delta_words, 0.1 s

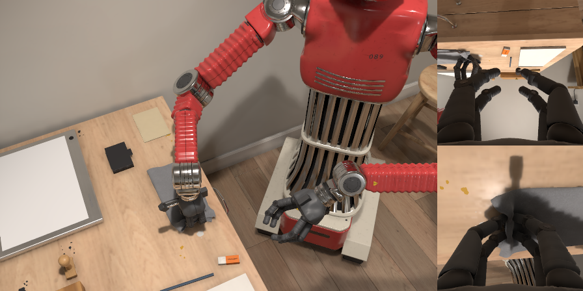R -131 1155 695, -3 100 6, -42 -7 91, 5, tips 18 -10 149, 18 12 147, -18 11 147, -18 -13 148. L 104 1043 585, -77 57 -27, 33 -1 -94, 34, tips 19 25 146, 18 -25 147, -18 -25 147, -18 25 147. Camera 1793, -3 76 65, 100 4 0

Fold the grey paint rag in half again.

R right 1 near 2 tipaway 0 close 5t500502499i500499500m500494500r500507499 L right 0 close 1t500501500i500500500m500500500r500500500
